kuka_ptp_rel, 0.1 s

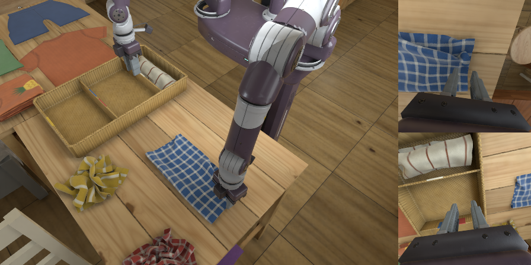R joints 19 22 32 108 8 18 -27, 370 -288 179, 1 4 -100, 1 100 4, 30. L joints 12 48 39 77 0 14 -19, 448 269 43, 3 1 -100, 13 99 1, 30. Torso joints 817. Base. Camera 743 462 831, -42 -44 -79, -72 69 -1

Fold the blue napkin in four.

R: PTP_REL {A1 0.21, A2 -0.06, A3 -0.16, A4 0.02, A5 -1.90, A6 0.06, A7 1.36}
L: PTP_REL {A1 -0.03, A2 0.77, A3 -0.48, A4 -0.80, A5 0.04, A6 0.99, A7 1.79}
